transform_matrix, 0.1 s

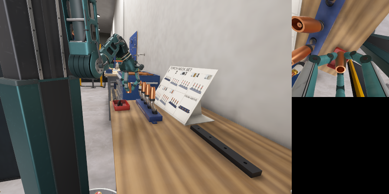R 90 297 140, 0 0 -100, -79 -62 0, 23, tips 0 -18 152, 17 10 151, -18 11 152. Base. Camera 415 -341 283, -32 91 -26, 94 34 4
matrix: 0.619 -0.786 0.004 0.090 -0.786 -0.619 0.002 0.297 0.000 -0.004 -1.000 0.140; gripper: 0.023; thumb: 0.000 -0.018 0.152; index: 0.017 0.010 0.151; middle: -0.018 0.011 0.152
base: 0.000 0.000 0.000

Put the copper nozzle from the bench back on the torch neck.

matrix: 0.624 -0.781 0.003 0.080 -0.781 -0.624 0.003 0.340 0.000 -0.004 -1.000 0.174; gripper: 0.008; thumb: 0.000 0.010 0.135; index: -0.017 -0.009 0.126; middle: 0.016 -0.009 0.125
